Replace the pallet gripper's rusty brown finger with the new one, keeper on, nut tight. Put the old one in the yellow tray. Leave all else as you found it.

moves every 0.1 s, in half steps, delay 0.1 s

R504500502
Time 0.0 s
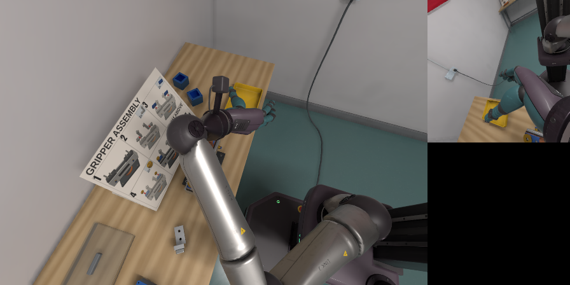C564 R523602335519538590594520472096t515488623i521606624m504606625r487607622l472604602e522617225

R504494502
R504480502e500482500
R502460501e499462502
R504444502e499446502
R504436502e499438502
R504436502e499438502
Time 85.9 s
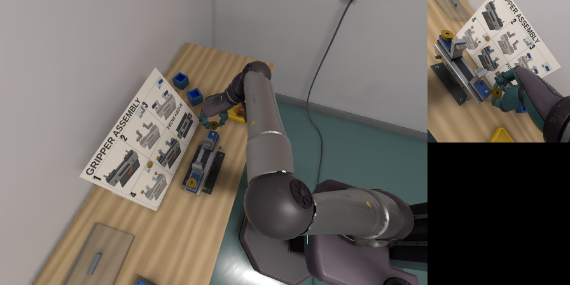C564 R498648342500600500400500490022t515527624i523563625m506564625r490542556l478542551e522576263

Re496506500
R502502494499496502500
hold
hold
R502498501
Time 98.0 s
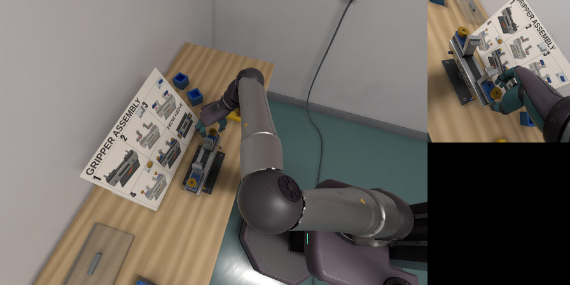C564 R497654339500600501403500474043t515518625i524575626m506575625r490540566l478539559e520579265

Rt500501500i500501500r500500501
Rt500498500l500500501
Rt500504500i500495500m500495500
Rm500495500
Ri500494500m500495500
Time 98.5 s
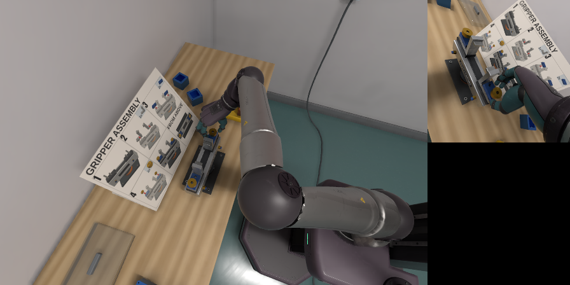C564 R497654339500600500404500471034t515522624i524571626m506571625r490540566l479539560e520579266

Rt500504500i500494500m500495500
Rt500504500i500495500m500495500
Rt500504500i500494500m500495500
Rt500501500i500498500m500499500
Rt501511497i499494498m500495498r500500498l500500499
Rt502522493i498490496m499490495r500500497l501500497
Rt503528490i498486495m499487494
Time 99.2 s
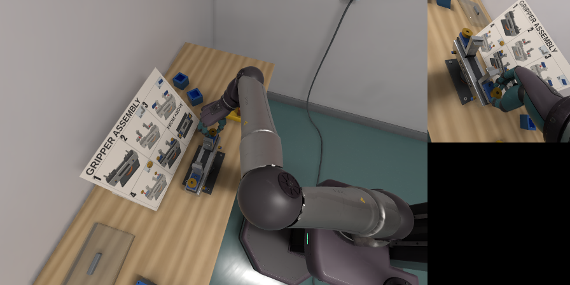C564 R497654339500600500404500472023t515526625i524564626m506565626r490540566l479539560e520579266

Rr500500497l501501497
Rt502527490i498486495m500486494r500500497l501500497
R502498501500504500500
R502498501500530500500r500500497l500500498
R502498501500558500500
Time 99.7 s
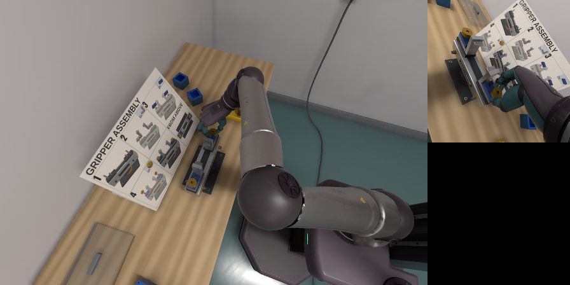C564 R497654339500600500404500473020t516528624i525562625m507565625r490540561l479539555e520579266

R502498501500580500500r500501497l500500498
R502498501500590500500e502510408
R502498501500596500500t503527490r500501498l500501498
R502498501502596501500
R503498499502596501500
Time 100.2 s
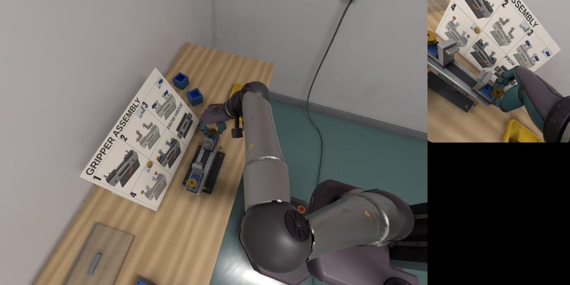C564 R497654339501600500404501527020t515528624i525562625m507565625r490541558l479540552e521580253

R503498499502596501500r500501499l500501499e505546400
R504498500502596501500
R504498502502592501500
R504498502502568501500t505527490r499501499l500501500
hold
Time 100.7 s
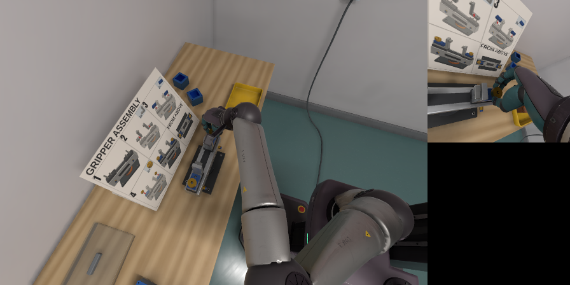C564 R497654339500600500440500580020t514529624i525562625m507566625r490542556l478541551e522588234

hold
hold
hold
hold
Rt505521494i497490497m499488496
Rt502507498i499497499m500496499
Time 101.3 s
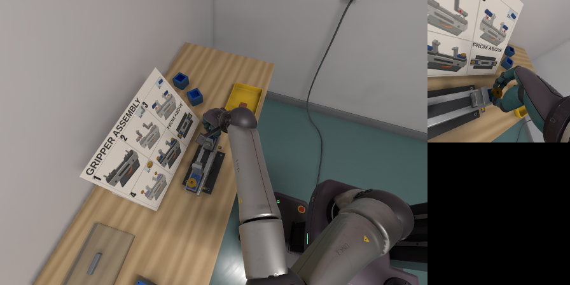C564 R497654339500600500449500586020t514529624i525562625m507566625r490542556l478542551e522592230

Rt500499500i500501500m500501500
Rt500497500i500503500m500503500
Rt500495500i500505500m500505500
Rt501491500i500511500m500509500r500500503l501498503
Rt501493500i499511500m500506500r500499504l500499503
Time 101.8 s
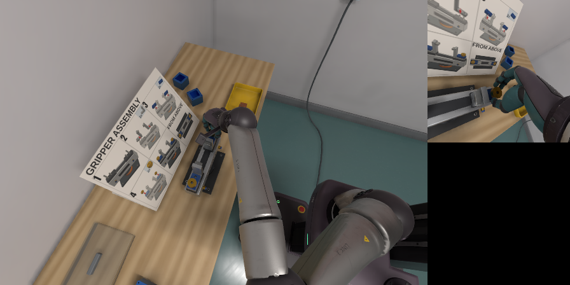C564 R497654339500600500449500586029t514524624i525567625m507570626r490542556l478542551e522592230

Rt501496500i499506500m500503500r500498507l500499504
Rr500500504l500499502
Ri499499500r500500504l501498504
R502500501500494500500r500500502l501499504
R502500501498466499500t500501500r500500502e500474526
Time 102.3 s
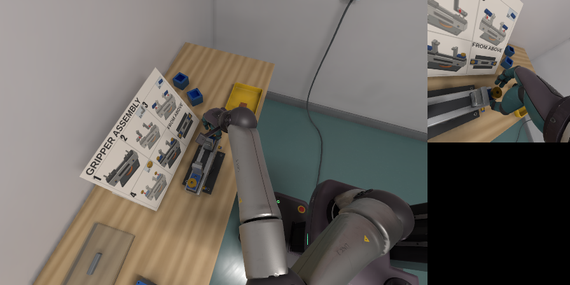C564 R497654339500600500449500586041t515519624i524575625m507575626r490541563l478539557e522592230

R502500501498432499500r500500502
R504498502500406500500e500436587
R504498502499392502500r500499501
R502496501501386503500e495452615
R501496503500390504500
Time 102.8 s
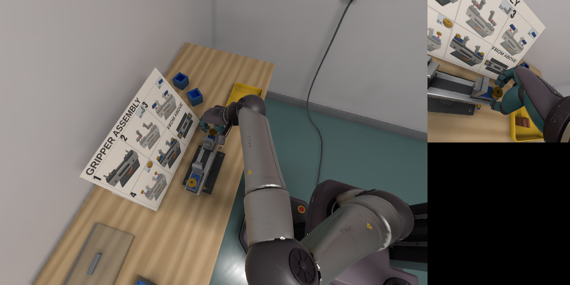C564 R497655339502600500414502551040t515520624i524574625m507575626r490541566l479539559e522583241

R501496503500420504500
hold
hold
hold
hold
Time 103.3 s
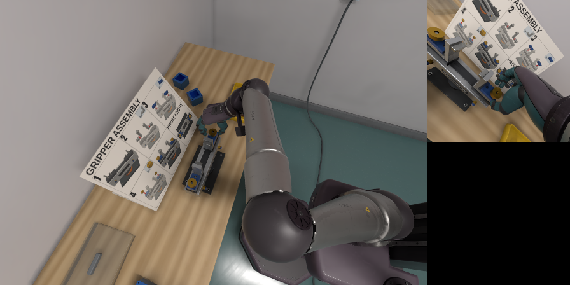C564 R497654339500600500401500510040t515520624i524574625m507575626r490540566l479539559e522578256

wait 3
Rt500504500i500495500m499494500
hold
Rt500504500i500495500m500494500
Rt500503500i500495500m500494500
Rt500503500i500495500m500494500
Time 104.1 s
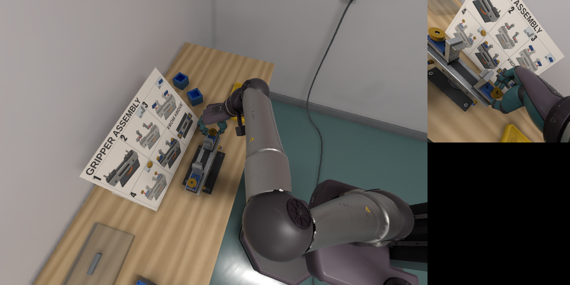C564 R497654339500600500401500510031t515523624i524570625m506569626r490540566l479539559e522578256

Rt500503500i500495500m500494500
Rt500504500i500495500m500499499
Rt500499500i500495500m500500499
Rt500501500i500499500m500497499
Rt501511497i499495498m500491497r500500499l500500499
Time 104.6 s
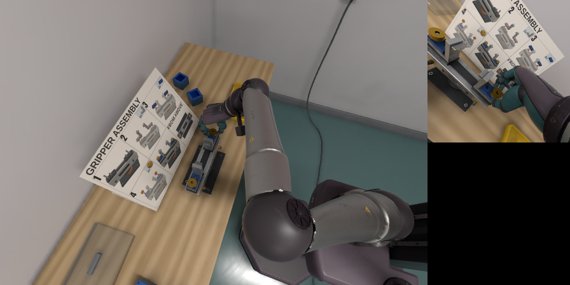C564 R497654339500600500401500510025t515525624i524563626m506566626r490540566l479539559e522578256

R504498502500512500500t502520495i498491497m500488496r500500497l501500497
R504498500500538500500t502520494i499490496
R504498500500562500500i499490497m499488496r500500497e502518434
R504498502500578500500t503522493i498489496m499486494r500500497l501500498
R504498502500584500500t505525492i498489496m498484493l500500498
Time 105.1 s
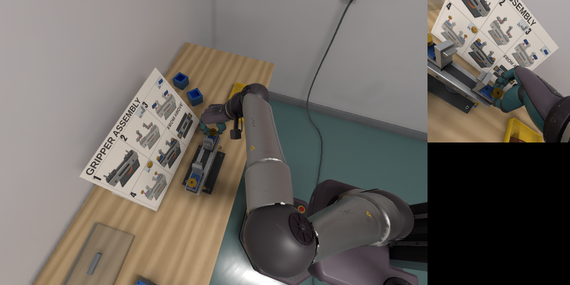C564 R497654339500600500405500530021t513528624i524562625m507565626r490540562l479539556e522579251

R504498502500586500500t506527491i497488496m499483493r500500497l500500498
R504498502500586500500r500501497l500500498e502550414
R504498502503586499500t508526491l500501498
R506498502503572499500t510526491m499482492r500501497l500501498
R506498502502548501500
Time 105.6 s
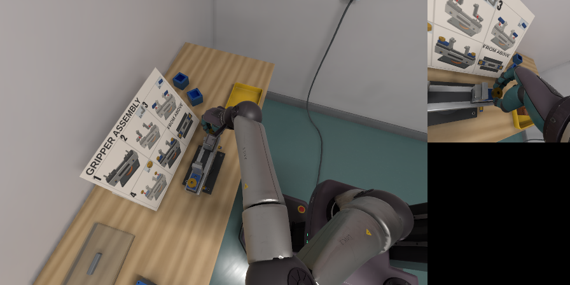C564 R497654339500600499436500577020t509529624i524561625m507565626r490541558l479540553e522586235

hold
Rt513526491r500501499l500501499
hold
Rt514526490i497487495l500501499
Rt515526490r500502499
